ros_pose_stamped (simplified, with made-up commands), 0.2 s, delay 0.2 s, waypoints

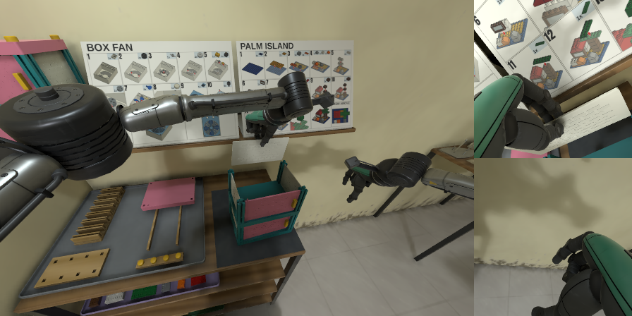R 439 -436 992, 3 6 -100, 92 -39 0, 44, tips 15 6 125, 15 87 125, 6 43 75, -10 40 66, -21 39 60. L 525 -135 1157, 14 4 -99, -97 -20 -15, 0, tips 15 -41 124, 24 -54 125, 6 -56 124, -10 -43 56, -22 -42 51. Base. Head -6 36. Camera 101 -9 1428, 79 -9 -61, -11 -99 0
right_pose: {position: {x: 0.4392, y: -0.4359, z: 0.9917}, orientation: {x: -0.833, y: -0.553, z: -0.030, w: 0.018}}
right_gripper: {position: 0.0438}
right_thumb: {thumb_x: 0.0154, thumb_y: 0.0063, thumb_z: 0.1246}
right_index: {index_x: 0.0149, index_y: 0.0869, index_z: 0.1252}
right_middle: {middle_x: 0.0065, middle_y: 0.0435, middle_z: 0.0745}
right_ring: {ring_x: -0.0096, ring_y: 0.0405, ring_z: 0.0665}
right_little: {little_x: -0.0208, little_y: 0.0391, little_z: 0.0600}
left_pose: {position: {x: 0.5246, y: -0.1346, z: 1.1573}, orientation: {x: -0.772, y: 0.632, z: -0.043, w: 0.059}}
left_gripper: {position: 0.0000}
left_thumb: {thumb_x: 0.0147, thumb_y: -0.0410, thumb_z: 0.1243}
left_index: {index_x: 0.0237, index_y: -0.0540, index_z: 0.1246}
left_middle: {middle_x: 0.0062, middle_y: -0.0558, middle_z: 0.1243}
left_ring: {ring_x: -0.0099, ring_y: -0.0430, ring_z: 0.0555}
left_little: {little_x: -0.0217, little_y: -0.0416, little_z: 0.0506}
base: {forward: 0.0000, left: 0.0000, turn_left: 0.000}
head: {pan: -0.106, tilt: 0.628}

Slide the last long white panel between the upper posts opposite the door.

right_pose: {position: {x: 0.4393, y: -0.4356, z: 0.9919}, orientation: {x: -0.833, y: -0.553, z: -0.030, w: 0.018}}
right_gripper: {position: 0.0442}
right_thumb: {thumb_x: 0.0153, thumb_y: 0.0064, thumb_z: 0.1246}
right_index: {index_x: 0.0148, index_y: 0.0875, index_z: 0.1253}
right_middle: {middle_x: 0.0065, middle_y: 0.0435, middle_z: 0.0746}
right_ring: {ring_x: -0.0097, ring_y: 0.0406, ring_z: 0.0665}
right_little: {little_x: -0.0207, little_y: 0.0391, little_z: 0.0600}
left_pose: {position: {x: 0.5249, y: -0.1341, z: 1.1554}, orientation: {x: -0.777, y: 0.628, z: -0.038, w: 0.035}}
left_thumb: {thumb_x: 0.0162, thumb_y: -0.0518, thumb_z: 0.1204}
left_index: {index_x: 0.0224, index_y: -0.0483, index_z: 0.1223}
left_middle: {middle_x: 0.0059, middle_y: -0.0521, middle_z: 0.1227}
left_ring: {ring_x: -0.0100, ring_y: -0.0432, ring_z: 0.0551}
left_little: {little_x: -0.0213, little_y: -0.0416, little_z: 0.0507}
base: {forward: 0.0004, left: 0.0006, turn_left: 0.000}
